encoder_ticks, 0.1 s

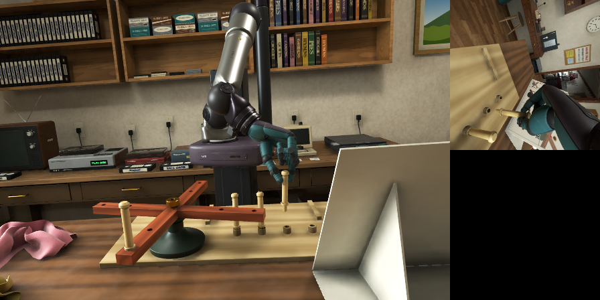R joints -52 34 -38 106 -93 -57 15, 488 311 145, 50 25 -83, -45 89 0, 1, tips 15 35 125, 16 59 126, 6 44 68, -10 41 61, -21 40 55. Torso joints 725. Base. Camera 1166 421 348, -92 -34 -19, -33 94 -7
1455,2430,1621,3250,995,1398,2214,1,15,35,125,16,59,126,6,44,68,-10,41,61,-21,40,55,725,0,0,2048

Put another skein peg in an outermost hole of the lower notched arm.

1444,2398,1606,3242,956,1394,2257,0,16,43,123,17,52,124,6,44,68,-10,41,61,-21,40,54,725,0,0,2048
